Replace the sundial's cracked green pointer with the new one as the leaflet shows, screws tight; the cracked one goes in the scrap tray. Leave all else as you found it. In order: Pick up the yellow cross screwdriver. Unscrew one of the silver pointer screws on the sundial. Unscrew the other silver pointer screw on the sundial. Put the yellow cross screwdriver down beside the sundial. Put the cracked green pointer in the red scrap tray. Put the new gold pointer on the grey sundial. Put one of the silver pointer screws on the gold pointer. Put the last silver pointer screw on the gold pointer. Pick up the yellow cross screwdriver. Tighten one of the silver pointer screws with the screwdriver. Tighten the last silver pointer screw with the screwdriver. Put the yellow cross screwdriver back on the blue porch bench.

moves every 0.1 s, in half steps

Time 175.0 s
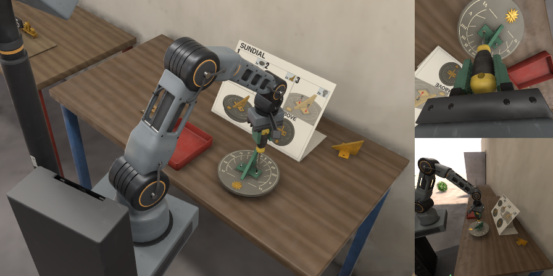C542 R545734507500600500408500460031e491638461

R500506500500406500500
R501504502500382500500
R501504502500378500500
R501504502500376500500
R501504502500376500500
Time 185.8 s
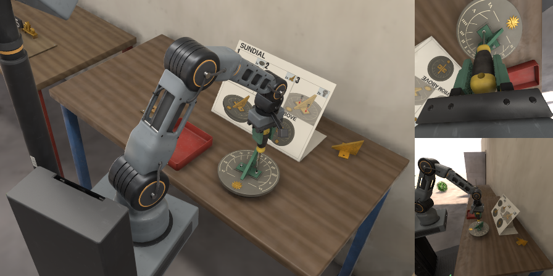C542 R545734507500600500422500437031e491638461

R501504502500376500500
R501504502500376500500
R499504503500376500500
R499504503500378500500
R499504503498378501500
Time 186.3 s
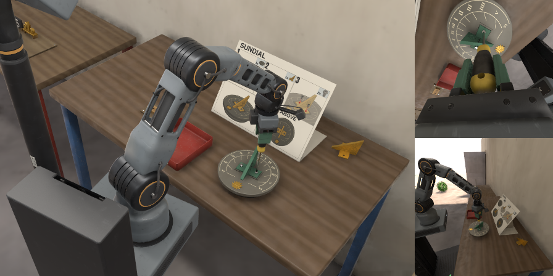C542 R545734508500600501521501402031e491638461

R498504501498376501500
R498504501500376500500
R497504499500376500500
R497504499498376501500
R497504499497376499500
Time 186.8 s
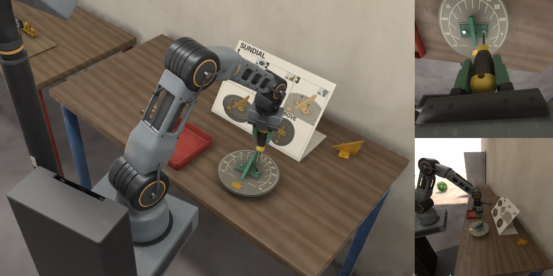C542 R545734508500600501597500474031e491638461

R497504499497376499500
R497504499497376499500
R499504498498376501500
R498504497500376500500
R500504496500378500500
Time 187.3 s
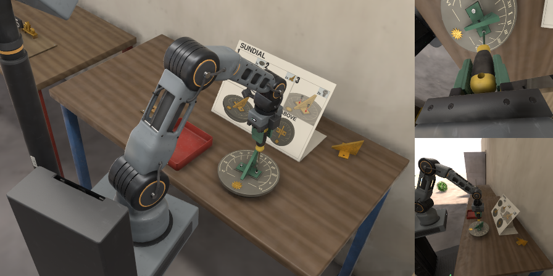C542 R544734508500600501567500575031e491638461

R498504497499378498500
R498504497499376498500
R500504496499376498500
R501502497499384498500
R502494499500426500500
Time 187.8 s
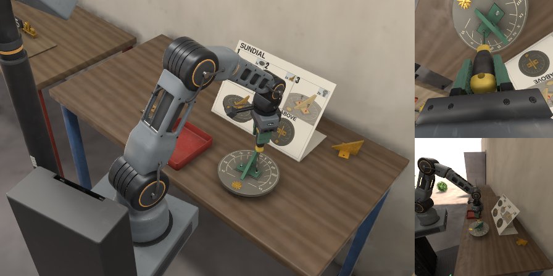C542 R544734508500600501466500594031e491638461

R502488499500478500500
R501488502500542500500
R499494503500592500500
R499498503498618501500
R501498502498622501500
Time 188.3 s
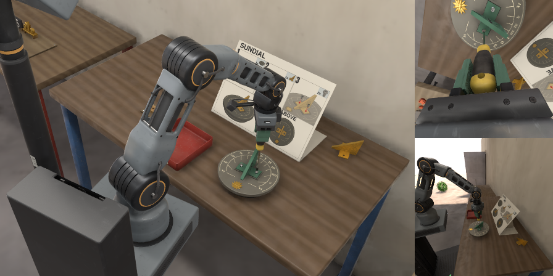C542 R544732508500600500507500600031e490638460

R501498502500622500500
R501500502500622500500
R501500502500622500500
R503500501500622500500
R503500501500622500500
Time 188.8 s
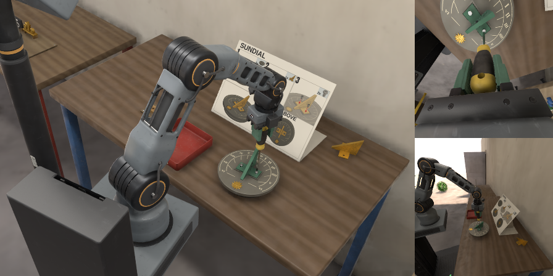C542 R544732508500600500587500549031e490638460

R503500501500622500500
R502500499500622500500
R502500499500622500500
R502500499500622500500
R501500497501622502500
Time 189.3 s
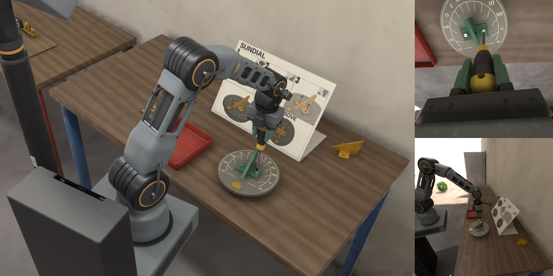C542 R545732508500600500577500436031e491638461

R501500497501622502500
R501498497500622500500
R501498497500622500500
R499500498500622500500
R499500498500622500500
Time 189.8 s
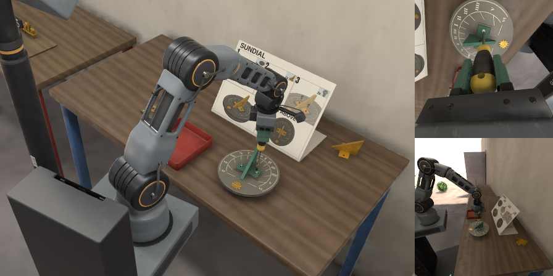C542 R545732507500600500478500403031e491638460

R499500498500622500500
R499500498500622500500
R498500497500614500500
R499508498500574500500
R500514500500522500500
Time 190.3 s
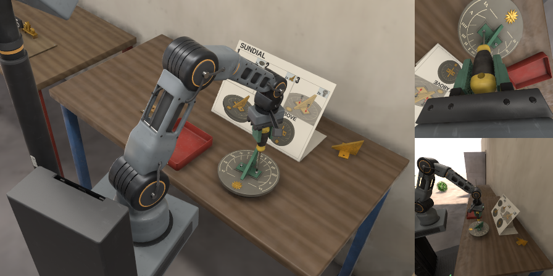C542 R545733507500600500407500463031e491638460

R500512500500456500500
R500506500500406500500
R501504502500382500500
R501504502498376501500
R499506503498376501500
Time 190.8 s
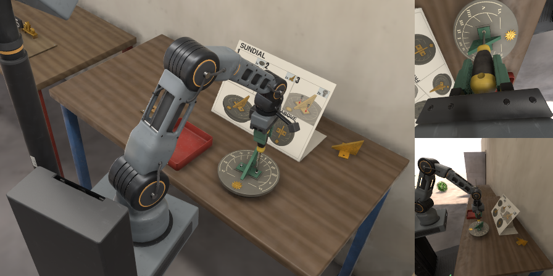C542 R545734507500600500457501410031e491638461

R498506501500376500500
R498506501498376501500
R499506503498376501500
R498506501498376501500
R498506501498376501500
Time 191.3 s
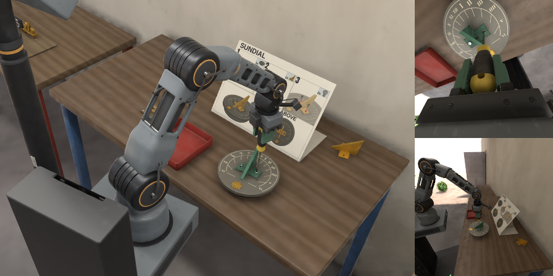C542 R545734508500600501560500420031e491638461

R498504501498376501500
R498504501498376501500
R497504499498376501500
R496504498499376498500
R496504498499374498500
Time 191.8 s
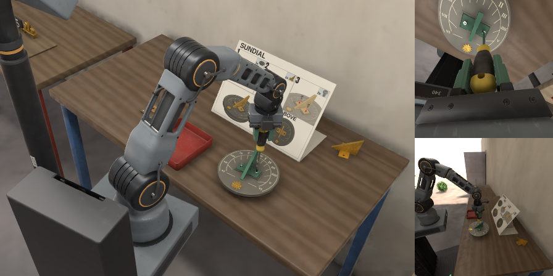C542 R545734508500600501598500517031e491638461

R496504498497374499500
R499504498497376499500
R498504497497376499500
R500506496500376500500
R500506496500376500500
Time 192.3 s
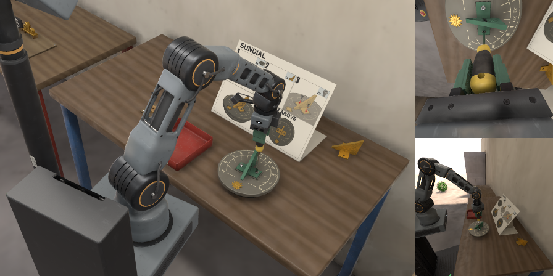C542 R544734508500600501529499596031e491638461

R501506497499376498500
R501506497499382498500
R501506497499424498500
R502506499500470500500
hold
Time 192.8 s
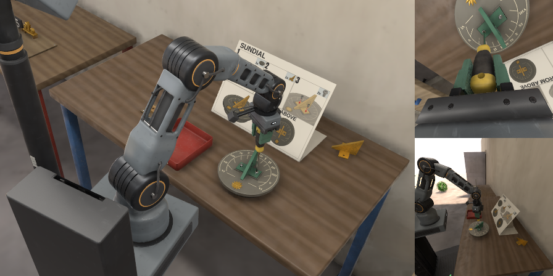C542 R544734508500600501454499589031e491638460

hold
R500496500
R500490500500506500500
R500488500500548500500
R500494500500594500500
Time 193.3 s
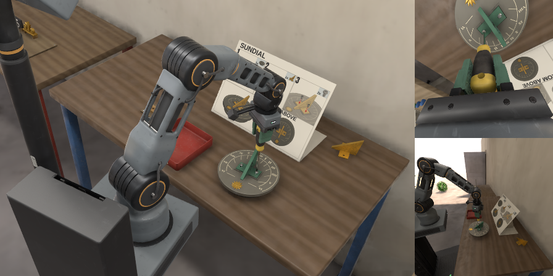C542 R544732508500600501466499594031e490637460

R501498502498616501500
R500500504498620501500
R500498504500622500500
R501498502500622500500
R503498501500622500500
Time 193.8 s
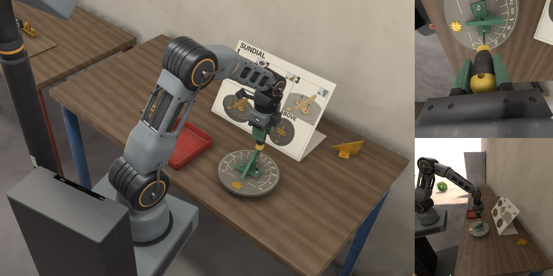C542 R544732508500600500566500575031e490638460

R503500501500622500500
R503500501500622500500
R502500499500624500500
R502500499500622500500
R503500501500622500500
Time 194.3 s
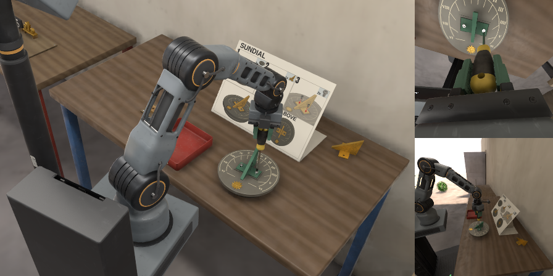C542 R545732508500600500597500475031e490638460

R502498499501622502500
R502500499501622502500
R501500497500622500500
R501500497500624500500
R499498498500624500500
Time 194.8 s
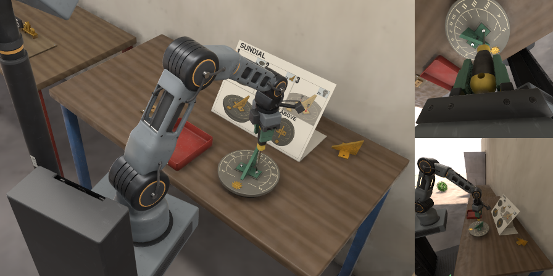C542 R545732508500600500521500402031e491638460

R499498498500622500500
R499500498500622500500
R499500498500622500500
R499500498500622500500
R499500498500614500500
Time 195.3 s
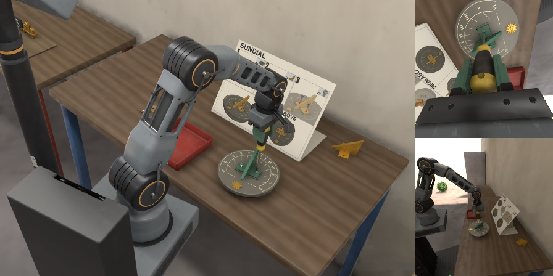C542 R545732507500600500423500437031e490638460

R500508500500574500500
R500514500500522500500
R500512500500456500500
R503506501500406500500
R503504501500382500500
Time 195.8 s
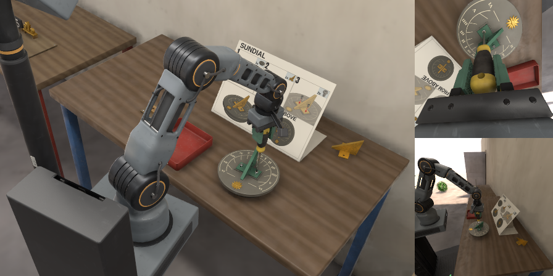C542 R545734507500600500423500437031e491638461

R501504502500376500500
R501504502500376500500
R499504503500376500500
R498504501498376501500
R497504502500376500500
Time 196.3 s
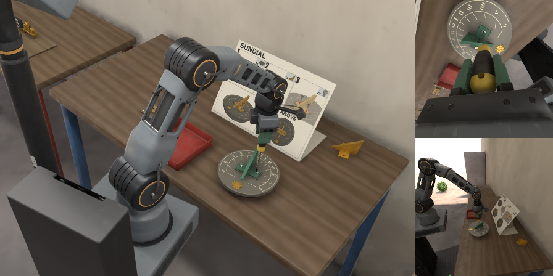C542 R545734508500600501521501402031e491638461

R498504501498376501500
R498504501498376501500
R498504501498376501500
R497504499498376501500
R497504499498376501500
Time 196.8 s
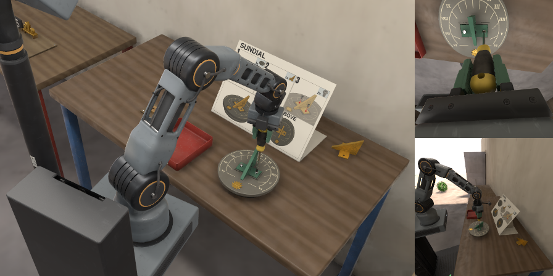C542 R545734508500600501597500475031e491638461

R497504499498376501500
R499504498499376498500
R498504497499376498500
R498504497499376498500
R499504498499376498500
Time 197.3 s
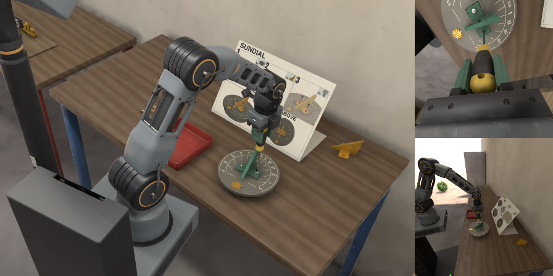C542 R544734508500600501566500575031e491638461

R501504497499376498500
R501504497499376498500
R501504497499376498500
R501504497499384498500
R502504499500426500500
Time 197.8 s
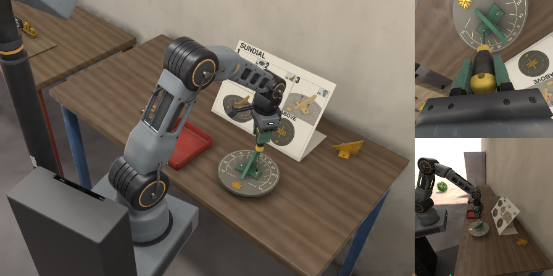C542 R544734508500600500465500594031e491638461

R502504499500470500500
hold
hold
R500496500
R500490500499508498500
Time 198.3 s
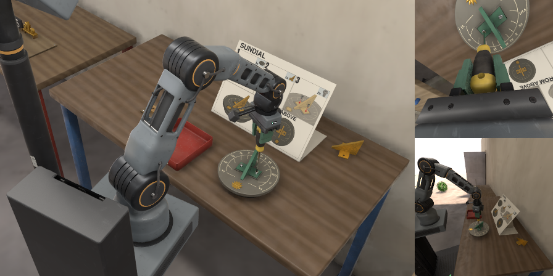C542 R544733508500600500454500589031e491638460

R500490500500548500500
R498494501500592500500
R498498501500618500500
R499498503500622500500
R501498502500622500500
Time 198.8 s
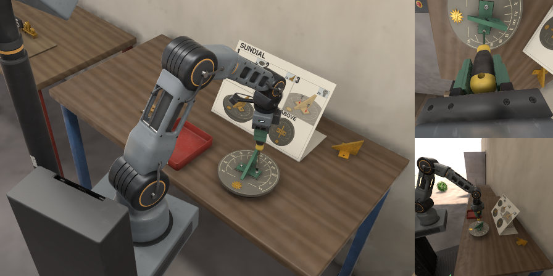C542 R544732508500600500539500592031e490637460

R501500502500622500500
R501500502500622500500
R501498502500622500500
R503498501501622502500
R503500501501622502500
